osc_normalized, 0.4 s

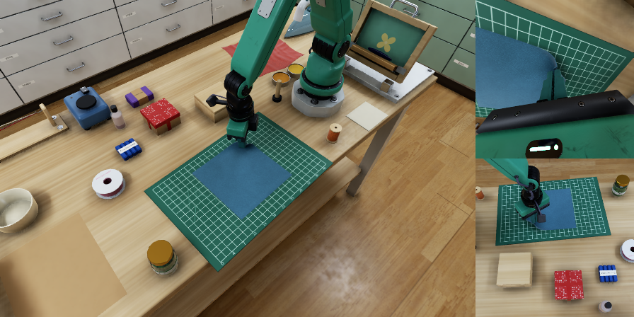R 238 245 37, -5 -6 -100, -18 -98 6, 2. Camera 208 839 718, 4 -62 -79, -100 -8 1

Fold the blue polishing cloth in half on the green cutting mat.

[0.010, 0.272, 0.087, -0.138, 0.018, -0.457, 0.93]
